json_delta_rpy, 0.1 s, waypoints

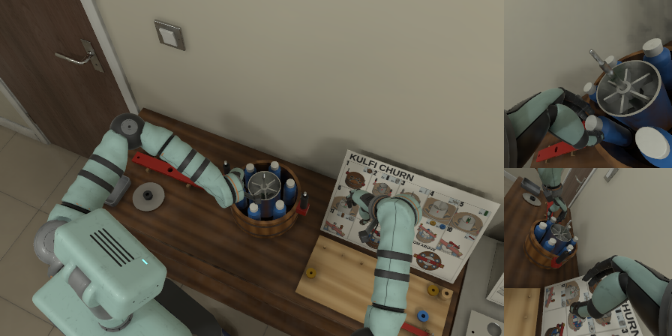R 585 -246 289, 0 1 -100, 48 88 1, 40, tips 12 13 105, 17 65 105, 3 65 105. L 511 93 152, 1 1 -100, -82 -57 -2, 28, tips 13 -19 104, 18 -60 105, 4 -59 106. Base. Camera 64 -359 1352, 38 33 -86, 61 -79 -4

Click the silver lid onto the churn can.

{"right": {"position": {"x": 0.1, "y": 0.7, "z": 0.1}, "rotation": {"roll": -0.2, "pitch": 0.0, "yaw": -0.2}, "thumb": {"thumb_x": 0.1, "thumb_y": 0.1, "thumb_z": 0.0}, "middle": {"middle_x": 0.0, "middle_y": -0.4, "middle_z": -0.1}}, "left": {"position": {"x": 0.1, "y": 0.1, "z": -0.2}, "grip": 0.49, "thumb": {"thumb_x": 0.0, "thumb_y": 5.1, "thumb_z": 0.0}, "index": {"index_x": -0.1, "index_y": -5.2, "index_z": 0.0}, "middle": {"middle_x": 0.0, "middle_y": -6.0, "middle_z": -0.1}}}
